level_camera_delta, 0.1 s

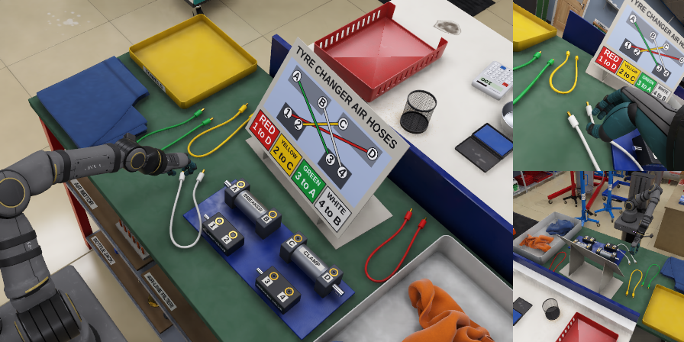R -154 1246 940, -2 97 23, 95 -6 31, 16, tips 13 28 103, 18 55 105, 3 58 105. Base. Camera 1315, 3 80 61, 100 -4 0

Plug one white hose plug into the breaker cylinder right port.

R520502512501518499507t500493502i500502501m500500501 B500500500
